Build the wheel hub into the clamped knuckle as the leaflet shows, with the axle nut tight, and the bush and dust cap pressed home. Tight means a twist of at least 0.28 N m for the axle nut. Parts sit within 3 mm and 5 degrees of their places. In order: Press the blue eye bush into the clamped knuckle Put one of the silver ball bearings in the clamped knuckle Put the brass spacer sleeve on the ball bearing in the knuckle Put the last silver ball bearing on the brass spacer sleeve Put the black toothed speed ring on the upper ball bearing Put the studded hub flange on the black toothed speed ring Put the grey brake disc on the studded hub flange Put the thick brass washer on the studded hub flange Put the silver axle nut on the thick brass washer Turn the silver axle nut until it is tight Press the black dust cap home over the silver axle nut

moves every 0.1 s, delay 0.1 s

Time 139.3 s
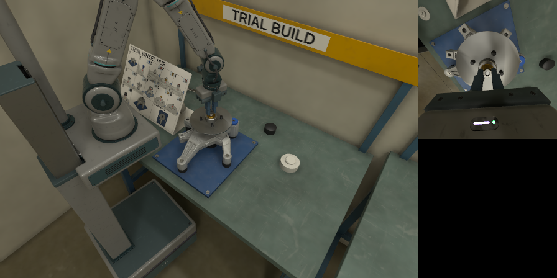C547 R506671444500600500592500538018e456541434

R501502498499543500500
R501502498499535500500
R500502498500521500500
hold
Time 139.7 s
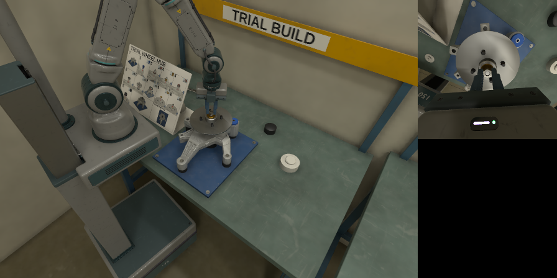C547 R506671444500600501598500481018e455541437

R500502498499501500500
R500502498499500500500
hold
R500500500500500500500
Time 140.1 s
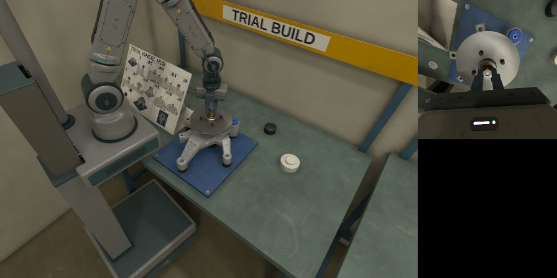C547 R506671444500600501598500480018e455541438

hold
hold
hold
R500500499500497500515
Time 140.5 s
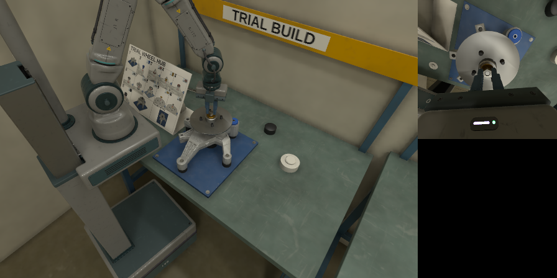C547 R506671444500600501598500479018e455541438

R500501498500487500511
R500501498499474500500
R500501499499458500500
R500500500500446500500
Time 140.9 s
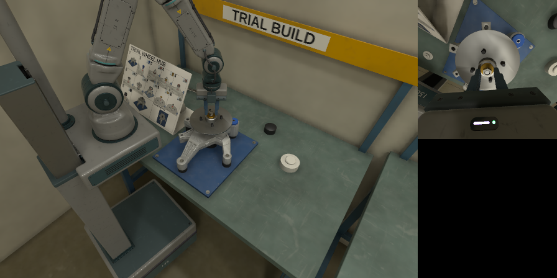C547 R506671444500600500599500513029e455541436

R500500500501440500500
R500500500500438500500
R500500500500438500500
R500500500500438500500
